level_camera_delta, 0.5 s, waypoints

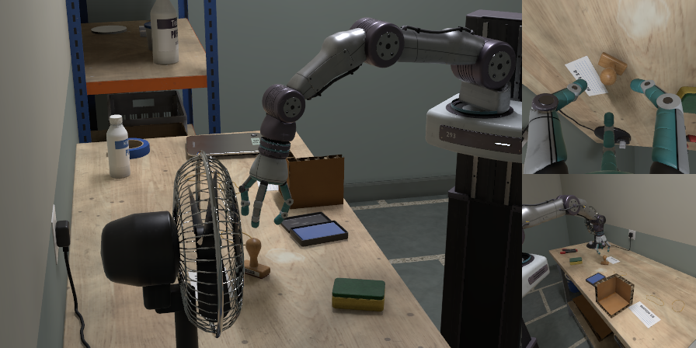R -14 676 1565, -21 97 -12, 73 8 -68, 62, tips 0 -38 123, 32 19 123, -32 19 123. Camera 1697, -1 35 94, 100 2 0

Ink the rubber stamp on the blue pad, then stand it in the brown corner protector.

R486557496500501500501t500500500i500500500m500500500
